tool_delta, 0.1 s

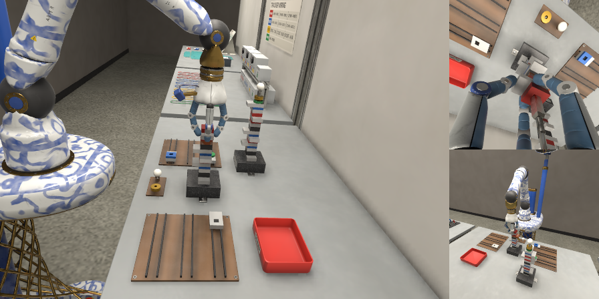R -16 315 753, 1 100 0, -8 0 100, 34, tips 0 -22 148, 23 13 148, -23 13 148. Base. Camera 513, 4 43 90, 99 -10 0

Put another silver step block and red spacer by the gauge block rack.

R500500501500500500485t500503497i491496495m509496495 B500500500
